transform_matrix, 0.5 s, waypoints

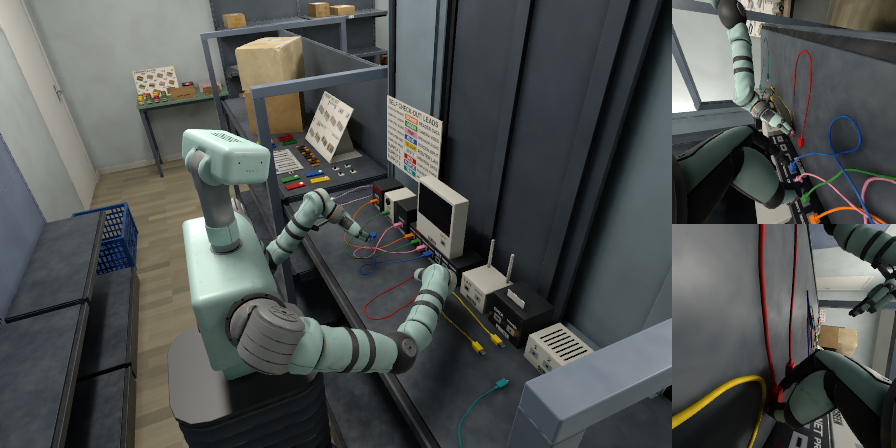R 581 80 11, 65 28 -71, -40 92 0, 5, tips 13 26 104, 13 50 105, 5 37 56. L 436 259 116, 67 17 -72, -25 97 0, 14, tips 13 -21 104, 13 -58 105, 5 -37 62. Base. Camera -9 -773 882, 27 80 -53, 93 -36 -7
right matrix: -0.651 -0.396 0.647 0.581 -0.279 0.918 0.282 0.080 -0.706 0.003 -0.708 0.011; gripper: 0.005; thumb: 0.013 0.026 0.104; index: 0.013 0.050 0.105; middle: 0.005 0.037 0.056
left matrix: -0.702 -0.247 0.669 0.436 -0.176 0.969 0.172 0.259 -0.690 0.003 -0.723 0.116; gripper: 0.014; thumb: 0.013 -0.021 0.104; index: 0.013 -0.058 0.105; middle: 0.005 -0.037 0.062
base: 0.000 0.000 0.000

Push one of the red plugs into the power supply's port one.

right matrix: -0.660 -0.353 0.664 0.577 -0.247 0.936 0.252 0.043 -0.710 0.002 -0.704 0.041; gripper: 0.000; thumb: 0.014 0.032 0.102; index: 0.014 0.045 0.103; middle: 0.005 0.037 0.053
left matrix: -0.702 -0.247 0.668 0.436 -0.176 0.969 0.172 0.259 -0.690 0.003 -0.724 0.116; gripper: 0.015; index: 0.012 -0.059 0.105
